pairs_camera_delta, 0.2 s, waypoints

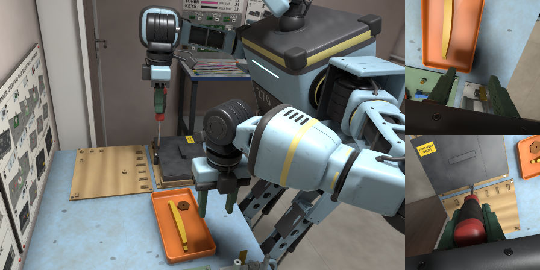R -125 -83 841, -10 87 47, 19 48 -85, 29. L 28 157 636, -9 87 49, 96 -6 28, 51. Base. Camera 1399, 9 -87 -48

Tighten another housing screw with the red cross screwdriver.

R: position x=+33 y=-2 z=-7 rotation rx=+1.6 ry=-14.6 rz=-7.5 grip=-29 | L: position x=+0 y=+0 z=+0 | base forward=+0 left=+0 turn_left=+0.0
